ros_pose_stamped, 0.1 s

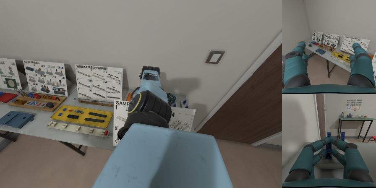R -105 -643 74, -100 -5 -7, -5 100 0, 0, tips 19 -3 130, 19 7 130, -19 12 130, -19 -13 130. L 454 139 517, 62 -78 -7, -78 -62 -6, 112, tips 19 66 131, 19 -66 131, -19 -66 131, -19 66 131. Base. Head -80 44. Camera 66 -82 640, 13 -71 -70, -98 -18 0
right_pose: {position: {x: -0.1045, y: -0.6425, z: 0.0742}, orientation: {x: 0.019, y: -0.732, z: 0.015, w: 0.681}}
right_gripper: {position: 0.0000}
right_thumb: {thumb_x: 0.0186, thumb_y: -0.0028, thumb_z: 0.1300}
right_index: {index_x: 0.0186, index_y: 0.0070, index_z: 0.1304}
right_middle: {middle_x: -0.0186, middle_y: 0.0118, middle_z: 0.1304}
right_ring: {ring_x: -0.0186, ring_y: -0.0130, ring_z: 0.1301}
left_pose: {position: {x: 0.4545, y: 0.1395, z: 0.5165}, orientation: {x: 0.651, y: -0.337, z: 0.622, w: 0.275}}
left_gripper: {position: 0.1117}
left_thumb: {thumb_x: 0.0186, thumb_y: 0.0661, thumb_z: 0.1311}
left_index: {index_x: 0.0186, index_y: -0.0661, index_z: 0.1310}
left_middle: {middle_x: -0.0186, middle_y: -0.0661, middle_z: 0.1310}
left_ring: {ring_x: -0.0186, ring_y: 0.0661, ring_z: 0.1310}
base: {forward: 0.0000, left: 0.0000, turn_left: 0.000}
head: {pan: -1.394, tilt: 0.769}

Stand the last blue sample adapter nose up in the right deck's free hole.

right_pose: {position: {x: -0.1048, y: -0.6424, z: 0.0668}, orientation: {x: 0.017, y: -0.728, z: 0.016, w: 0.685}}
right_thumb: {thumb_x: 0.0186, thumb_y: 0.0156, thumb_z: 0.1189}
right_index: {index_x: 0.0186, index_y: -0.0207, index_z: 0.1126}
right_middle: {middle_x: -0.0186, middle_y: -0.0167, middle_z: 0.1134}
right_ring: {ring_x: -0.0186, ring_y: 0.0153, ring_z: 0.1141}
left_pose: {position: {x: 0.4543, y: 0.1394, z: 0.5166}, orientation: {x: 0.651, y: -0.338, z: 0.622, w: 0.275}}
left_thumb: {thumb_x: 0.0186, thumb_y: 0.0661, thumb_z: 0.1310}
left_ring: {ring_x: -0.0186, ring_y: 0.0662, ring_z: 0.1310}
